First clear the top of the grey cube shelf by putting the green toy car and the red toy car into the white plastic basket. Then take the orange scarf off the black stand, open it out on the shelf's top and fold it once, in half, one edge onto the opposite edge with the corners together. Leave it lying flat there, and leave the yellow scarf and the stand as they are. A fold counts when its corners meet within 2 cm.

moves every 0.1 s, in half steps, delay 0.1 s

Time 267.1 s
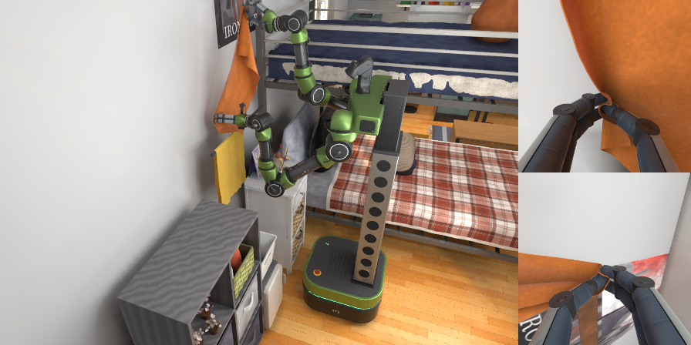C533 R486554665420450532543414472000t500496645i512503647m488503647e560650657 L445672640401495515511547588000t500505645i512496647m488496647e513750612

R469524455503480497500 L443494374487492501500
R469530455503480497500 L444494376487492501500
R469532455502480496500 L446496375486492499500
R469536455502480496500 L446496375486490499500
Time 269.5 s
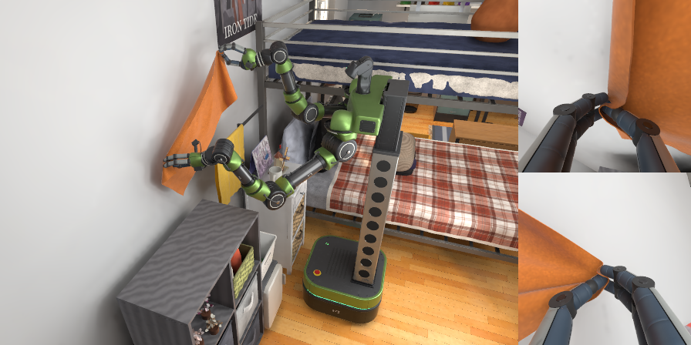C533 R460594627407466490535407490000t500496645i512503647m488503647e553673653 L405678546401504489496578562000t500504645i512496647m488496647e510728564

R476606436500482482500 L469524370476482491500
R477610440501482480500 L473524375475480493500
R480616443501482480500 L477524379474480491500
R481618445500482479500 L481524384474480491500
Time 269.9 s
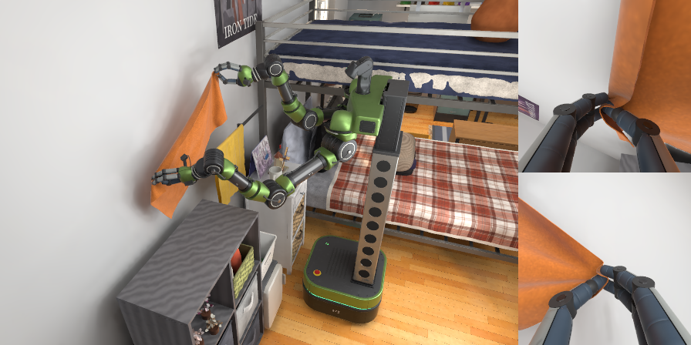C533 R455613615405476481525404492000t500496645i512503647m488503647e552682652 L399683523403506478494586550000t500504645i512497647m488496647e510721558

R484622448500482479500 L486524387475480490500
R486624451500482479500 L490524392476480491500
R489628457501482480500 L495520400476482491500
R490628461501482480500 L499520408476482491500
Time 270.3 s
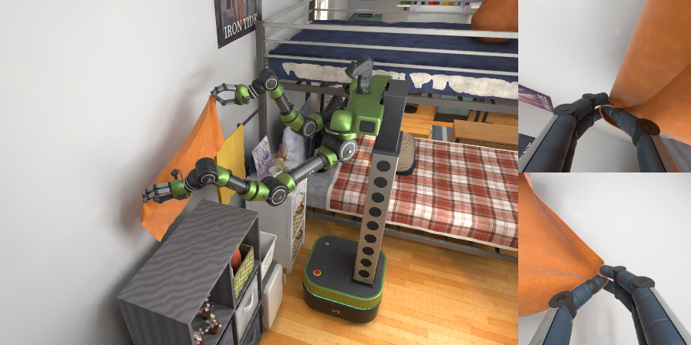C533 R452634605405488471514401494000t500496645i512503647m488503647e552692652 L396688503406507467494593537000t500504645i512497647m488497647e510714554

R491630465501482480500 L503520412476482491500
R492630467503484479500 L505518418476480491500
R495632470503484479500 L509520423476480491500
R495634473503484479500 L510516427478482490500
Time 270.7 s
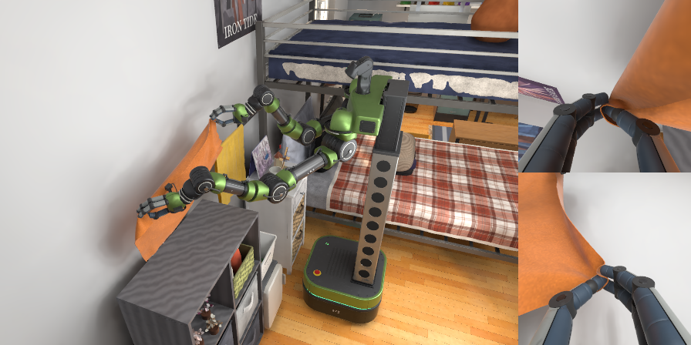C533 R449657599408500462503400494000t500496645i512502647m488503647e551703653 L395692487410507456496597523000t500504645i512497647m488497647e510708552

R494634476501482480500 L515518429479482492500
R494632478503482482500 L517518432479484492500
R501630480503484482500 L520526438482484489500
R507626481504486483500 L523534445487486488500
